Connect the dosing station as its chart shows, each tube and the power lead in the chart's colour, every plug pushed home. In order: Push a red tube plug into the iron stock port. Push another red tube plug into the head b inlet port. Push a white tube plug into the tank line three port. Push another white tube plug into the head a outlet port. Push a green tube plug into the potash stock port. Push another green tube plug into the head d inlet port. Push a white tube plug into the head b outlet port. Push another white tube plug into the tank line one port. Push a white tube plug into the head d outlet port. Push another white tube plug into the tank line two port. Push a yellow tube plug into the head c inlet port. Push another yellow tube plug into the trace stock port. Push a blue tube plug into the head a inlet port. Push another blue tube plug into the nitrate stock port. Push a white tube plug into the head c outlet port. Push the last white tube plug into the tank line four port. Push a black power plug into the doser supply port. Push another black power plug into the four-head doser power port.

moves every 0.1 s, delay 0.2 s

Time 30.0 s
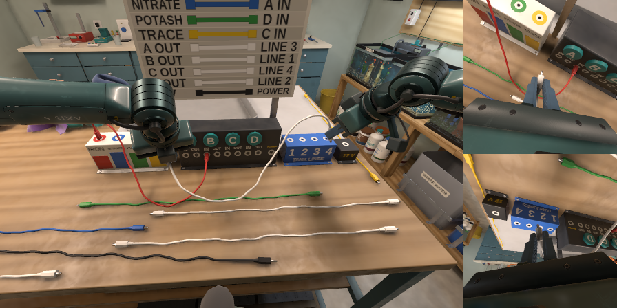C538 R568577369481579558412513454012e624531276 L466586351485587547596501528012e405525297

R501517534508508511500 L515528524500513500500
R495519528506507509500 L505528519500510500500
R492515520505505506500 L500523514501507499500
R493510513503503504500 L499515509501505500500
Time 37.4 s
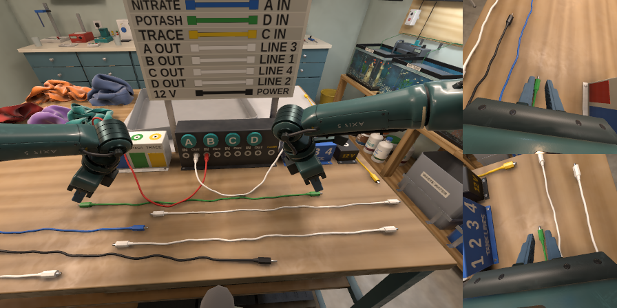C538 R557606344550587503507500400022e589529307 L405606335436577497496500600022e390536288

R500512500e497504502 L500512500
R500507500e498501501 L500507500
Re498500501
R500500500
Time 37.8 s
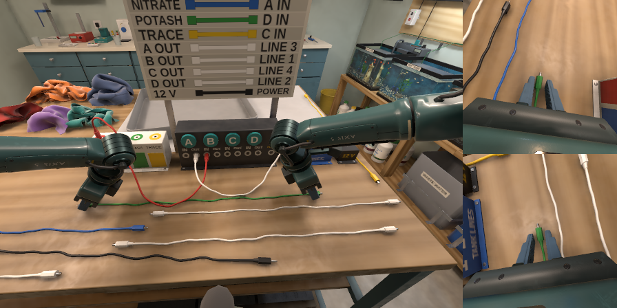C538 R557612344550587503507500400022e588532308 L405612335436577497496500600022e391538289

hold
R500500500500500500478 L500500500500501500478
hold
hold
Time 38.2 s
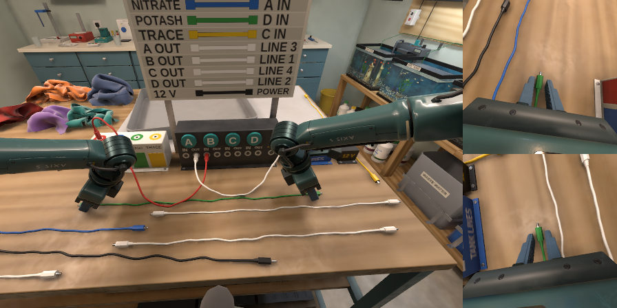C538 R557612344550587503507500400022e588532308 L405612335436577498497500600022e391538289

hold
hold
hold
R499491496500498500500 L501491496501498499500
R497480491500495500500 L503480491503497497500
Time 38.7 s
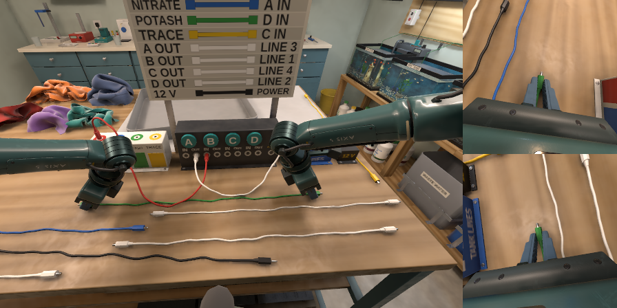C538 R557612344550587503507500400012e588531308 L405612335436577498497500600012e391538289

R495470486500493500500 L505470486505496495500
R493464483500492500500 L506464483506494493500
R491463483500489499500 L508463484508492490500e483485477
R489465485500487499500 L509466486509491489500e485485477
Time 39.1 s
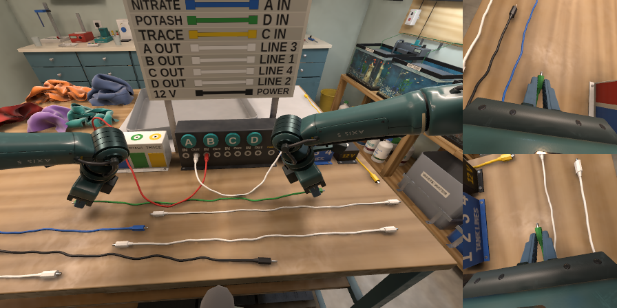C538 R555600339549587509517500401012e592524305 L407600329442581500491494599012e385533282

R488471488499486500500 L509473489509490489500
R488476491499486500500 L510477492509490488500
R488479492500486500500 L511479494510490488500
R487480493500486500500 L510482494510490488500
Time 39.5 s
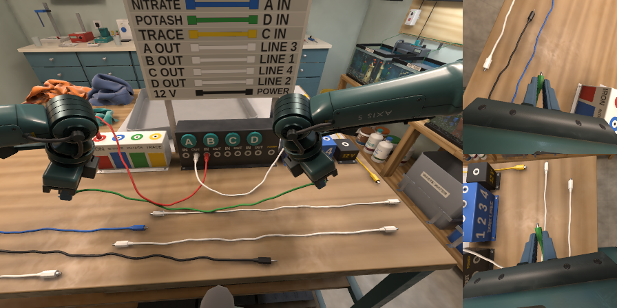C538 R550588334547586517535500406012e593517302 L411588325455589504476484596012e378529273

R488483494500486500500 L509484496510491488500
R487485496500486500500e498488496 L509485499510491488500
R486487499500485500500 L509485502509490488500
R485489501500485500500 L509487505509490488500
